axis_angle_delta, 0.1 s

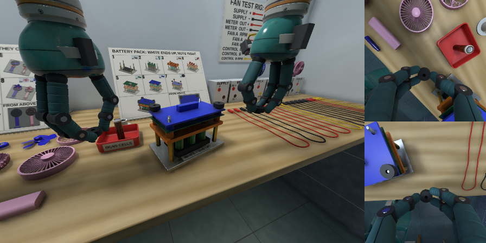R 430 -201 122, 0 0 -100, 23 -97 0, 17, tips 0 -18 145, 12 16 146, -12 16 146. L 402 126 99, 0 0 -100, 90 -43 0, 17, tips 0 17 145, 12 -18 147, -12 -16 146. Head -6 25. Camera 195 -10 202, 90 -9 -42, -10 -99 0

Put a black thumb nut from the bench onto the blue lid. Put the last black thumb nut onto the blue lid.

right position: 1.8 2.0 2.6; rotation: 0.00 0.00 1.00 24.0; gripper: 0.2; thumb: 0.0 1.0 -0.4; index: 0.0 -0.8 -0.3; middle: 0.0 -0.8 -0.3
left position: 0.2 -3.2 3.3; rotation: 0.00 0.00 1.00 25.5; gripper: 0.1; thumb: 0.0 -1.1 -0.4; index: 0.0 1.0 -0.3; middle: 0.0 0.7 -0.2
